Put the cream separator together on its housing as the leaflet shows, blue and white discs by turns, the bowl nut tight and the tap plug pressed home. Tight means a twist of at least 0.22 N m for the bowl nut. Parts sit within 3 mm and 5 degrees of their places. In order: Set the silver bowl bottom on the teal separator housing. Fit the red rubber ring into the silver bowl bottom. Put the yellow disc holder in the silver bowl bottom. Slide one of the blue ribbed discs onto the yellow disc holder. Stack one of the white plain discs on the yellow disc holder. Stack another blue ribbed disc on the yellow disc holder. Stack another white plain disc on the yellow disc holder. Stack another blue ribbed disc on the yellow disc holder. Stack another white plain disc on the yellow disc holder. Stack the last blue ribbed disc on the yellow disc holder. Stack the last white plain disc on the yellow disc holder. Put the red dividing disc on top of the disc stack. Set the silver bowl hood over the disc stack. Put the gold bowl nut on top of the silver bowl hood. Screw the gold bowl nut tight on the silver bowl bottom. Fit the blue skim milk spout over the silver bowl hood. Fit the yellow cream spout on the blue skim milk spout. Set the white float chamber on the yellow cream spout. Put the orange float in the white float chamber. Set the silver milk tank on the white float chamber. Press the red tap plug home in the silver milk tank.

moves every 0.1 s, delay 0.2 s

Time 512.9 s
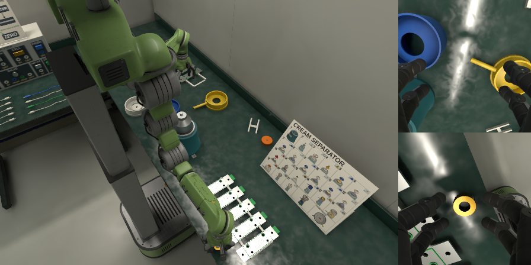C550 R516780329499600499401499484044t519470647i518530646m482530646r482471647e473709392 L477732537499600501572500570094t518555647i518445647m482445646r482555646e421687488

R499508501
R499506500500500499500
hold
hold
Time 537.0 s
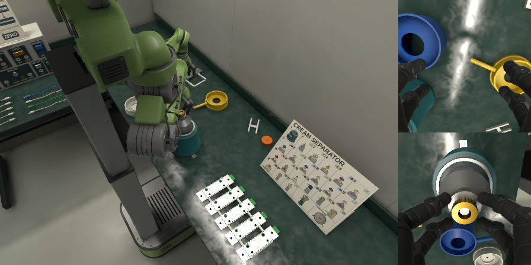C550 R477723465500600500422500438031t518477647i518524647m482524646r482476647e467680391 L476732537499600501572500570094t518555647i518445647m482445646r482555646e421686488

R499500499500441500500
R499500499501441500500e500501500
R499499500501442500500e500502500
R499500499500442500500e500502500
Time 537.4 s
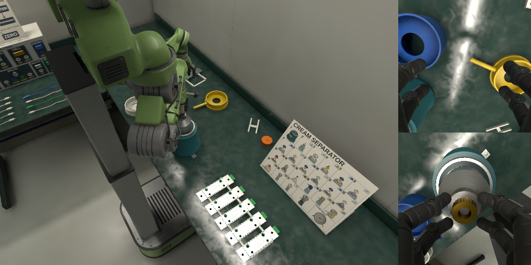C550 R477723465500600499494499400031t518477647i518524647m482524646r482476647e467680391 L476732537499600500572500570094t518555647i518445647m482445646r482555646e421685487

R500500499500441500500e500499500
R500500499500441500500e500502500
R499499499500442500500
R499500499500442500500e500498499
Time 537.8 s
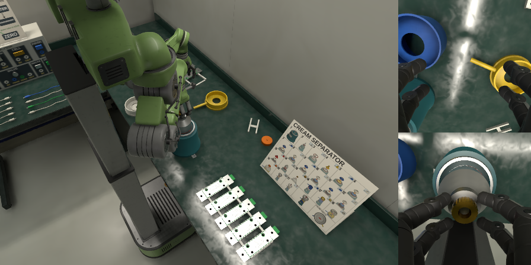C550 R477723465500600500570500429031t518477647i518524647m482524646r482476647e467680391 L476732537499600500572500570094t518555647i518445647m482445646r482555646e421686487

R499500500500448500500
R499500500500469500500
R499499499
hold
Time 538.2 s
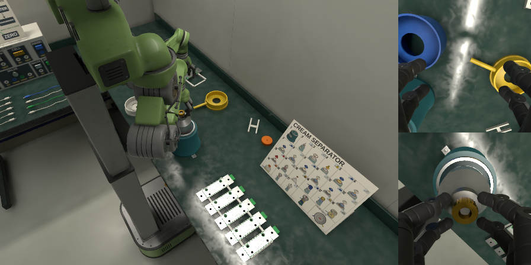C550 R477723465500600500600500501031t518477647i518524647m482524646r482476647e467679391 L476732537499600501572500570094t518555647i518445647m482445646r482555646e421686488

hold
R499502499t500504500i500496500m500497500r500504500 L499502499
Rt500505500i500495500m500495500r500505500
Rt500505500i500495500r500506500
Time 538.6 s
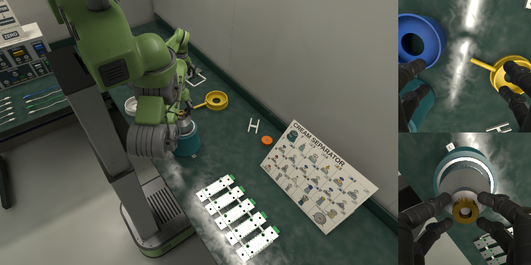C550 R476723465500600500599500511031t518477647i518524647m482524646r482476647e467679391 L476732537499600500572500570094t518555647i518445647m482445646r482555646e421686488

R500500500t500505500i500495500m500495500r500506500 L500499500
Rt500505500i500495500m500495500r500506500
Rt500505500i500495500m500495500r500506500
Rt500505500i500495500m500495500r500506500
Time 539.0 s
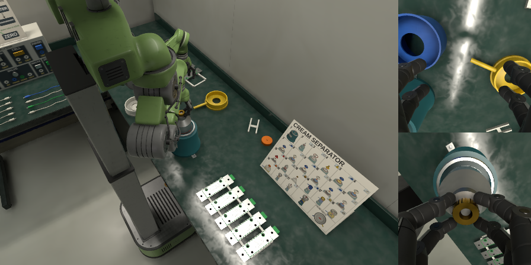C550 R476724465500600500599500510020t518483647i518518647m482519646r482482647e467679391 L476732537499600500572500570094t518555647i518445647m482445646r482555646e421686487

Rt500500499i500498500m500501500r500501500
Rt500508496i500489495m500488495r500512494
Rt500518491i500475487m500474487r500526486
Rt500525487i500465479m500464479r500535478
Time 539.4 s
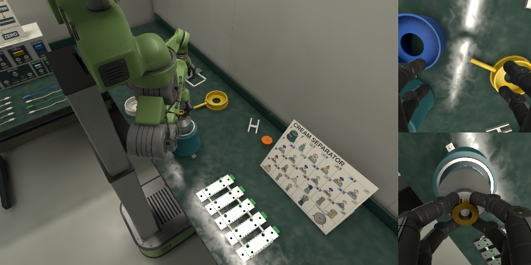C550 R476724465500600500599500510012t519486647i518514647m482516647r482486647e467679391 L476732537499600500572500570094t518555647i518445647m482445646r482555646e421686488

Rt499520489i500469482m500470483r500531481
R499498499i500471483r500530482
hold
hold
hold
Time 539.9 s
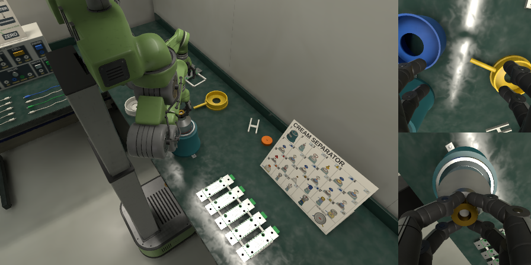C550 R477724465500600499599500510002t520493644i518510645m482510644r482490645e467679391 L477732537499600500572500570094t518555647i518445647m482445646r482555646e421686488

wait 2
R499496500
R499494500
Rt498518490i500470482m500471483r500532481
Rt498520488i500467479m500468480r500535478
hold
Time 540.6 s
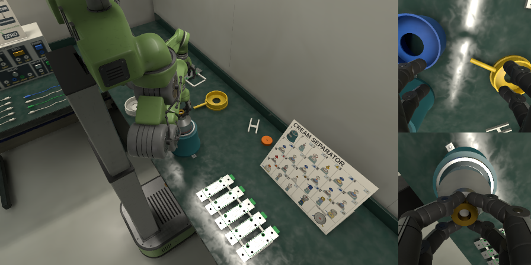C550 R477723465500600499599500510002t520493644i518510645m482510644r482490645e467679391 L477732537499600500572500570094t518555647i518445647m482445646r482555646e421686488

Rm500469480
R499497499501504500500r500535477
R499497499501523500500e500510503
R498497500500543500500
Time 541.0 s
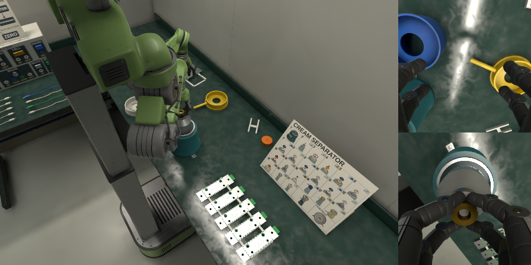C550 R476723465500600499600500510001t521494644i518510645m482508644r482490645e467679391 L477732537499600500572500570094t518555647i518445647m482445646r482555646e421686488

R498497500500553500500
R499496500500554500500
R499498500500553500500
R499498500500554500500e500504503
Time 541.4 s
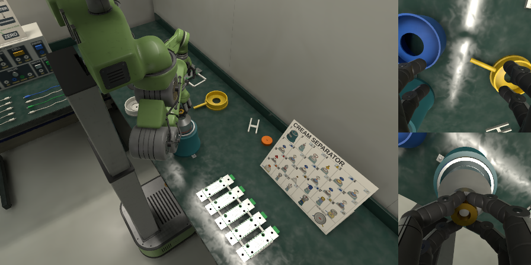C550 R476723465500600500588500452000t521494644i518510645m482508644r482490645e467683392 L477732537499600500572500570094t518555647i518445647m482445646r482555646e421687488

R499498500500554500500e500500501
R500498499500554500500e500497500
R500498499500554500500
R499497499500554499500e500499501
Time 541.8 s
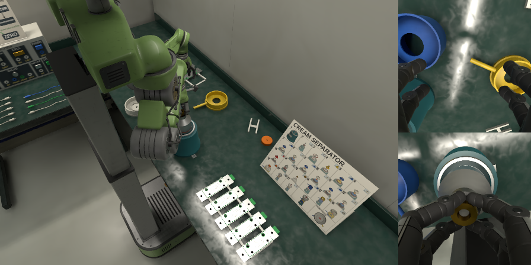C550 R476723465499600500530500405000t521494644i518510645m482508644r482490645e468686393 L477732537499600500572500570094t518555647i518445647m482445646r482555646e421687488

R499497500500554499500e500497500
R500497500500554500500t497512493i500467478m500470480r500538475e500496500
R500498499500554500500e500498501
R500498499500554500500e500498501
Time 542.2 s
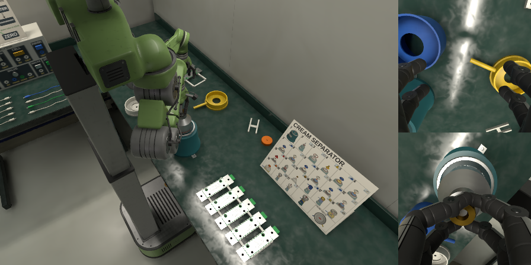C550 R477723465500600500454500411000t521502639i518508644m482506643r482489646e468686393 L477732537499600501572500570094t518555647i518445647m482445646r482555646e421687488

R499498500500554500500e500497501
R499497500500554500500
R499497499500554500500e500498501
R499497499500554500500
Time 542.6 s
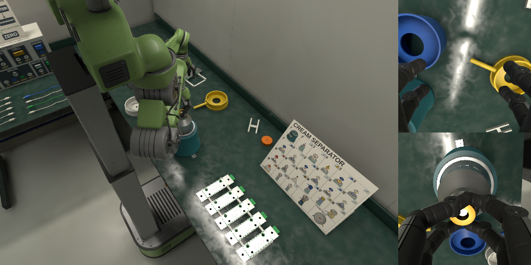C550 R477723465500600500405500468000t521503640i518508645m482506644r482489646e468686393 L477732537499600500572500570094t518555647i518445647m482445646r482555646e421687488

R499498499500554500500e500498500
R499498499500554500500e500498499
R499498499501554500500e500497499
R499498499501554500500e500499499
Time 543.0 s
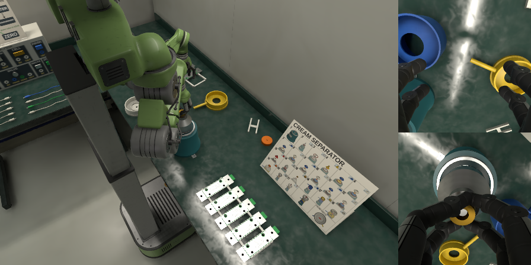C550 R477723465500600500410500544000t521503640i518508645m482506644r482489646e468686393 L477732537499600500572500570094t518555647i518445647m482445646r482555646e421686488

R499497499501554501500e500499499
R499497499500554501500
R499497499500554500500e500499500
R498497499500554500500e500497498
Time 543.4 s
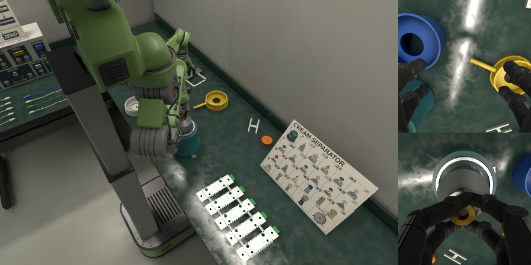C550 R477723465500600500466500594000t521503640i518508645m482505644r482489646e468686393 L477732537499600500572500570094t518555647i518445647m482445646r482555646e421686488

R498498499501554500500e500498498
R498498499501554500500
R498497499500554500500e500503501
R499497499500549500500
